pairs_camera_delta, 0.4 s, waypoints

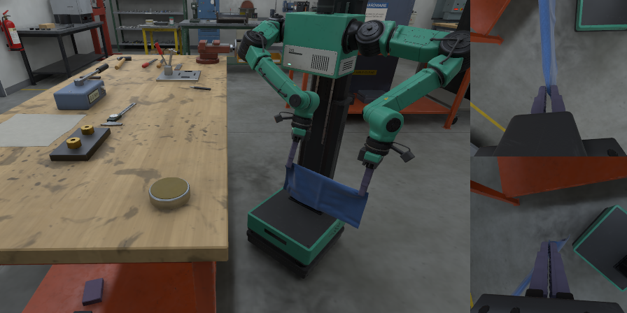R 196 26 1031, -20 93 32, 16 -29 94, 2. L 397 107 887, -9 90 43, 62 -29 73, 8. Camera 1280, 1 -87 -49

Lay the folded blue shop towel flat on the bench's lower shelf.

R: position x=+13 y=+73 z=+60 rotation rx=+0.4 ry=+0.6 rz=-1.0 grip=-1 | L: position x=+16 y=+72 z=+60 rotation rx=-1.0 ry=-0.1 rz=+0.1 grip=-1
